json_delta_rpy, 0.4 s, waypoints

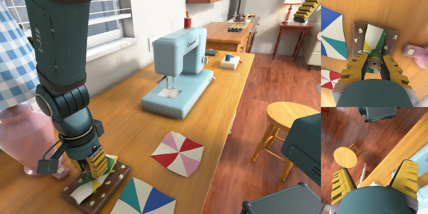R 419 -104 314, 0 0 -100, 0 100 0, 87. L 298 611 55, 0 0 -100, 65 76 0, 24. Camera -21 513 402, 81 -21 -54, -28 -96 -4

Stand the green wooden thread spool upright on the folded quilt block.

{"left": {"position": {"x": -4.0, "y": -3.3, "z": 19.2}, "rotation": {"roll": -0.3, "pitch": -0.4, "yaw": 0.0}, "grip": 0.06}}
